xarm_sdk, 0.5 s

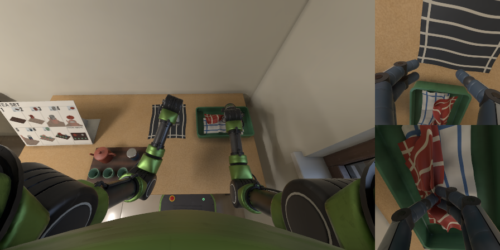R 604 -234 841, 20 -4 -98, -96 19 -21, 0, tips 0 -6 146, 12 4 147, -12 4 147. L 556 80 912, 0 -1 -100, 99 10 0, 61, tips 0 40 146, 12 -38 146, -12 -38 146. Base. Camera 99 1 1655, 48 1 -88, 2 -100 0
right.set_servo_cartesian([603.9, -234.1, 840.6, -167.9, -0.1, -101.2])
right.set_gripper_position(0)
right.move_thumb(0.0, -6.2, 146.1)
right.move_index(11.5, 4.2, 146.8)
right.move_middle(-11.5, 4.2, 146.7)
left.set_servo_cartesian([555.5, 79.6, 912.2, -179.8, 0.4, 95.8])
left.set_gripper_position(409)
left.move_thumb(0.0, 39.6, 145.5)
left.move_index(11.5, -38.1, 146.4)
left.move_middle(-11.5, -38.1, 146.5)
base.move(0.0, 0.0, 0.0)

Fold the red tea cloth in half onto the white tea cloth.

right.set_servo_cartesian([599.7, -233.5, 828.1, -169.1, 0.2, -101.2])
right.set_gripper_position(3)
right.move_thumb(0.0, 25.9, 124.2)
right.move_index(11.5, -20.2, 132.4)
right.move_middle(-11.5, -20.3, 132.7)
left.set_gripper_position(413)
left.move_thumb(0.0, 39.9, 145.5)
left.move_index(11.5, -38.5, 146.5)
left.move_middle(-11.5, -38.5, 146.5)
base.move(-0.1, 0.2, 0.0)
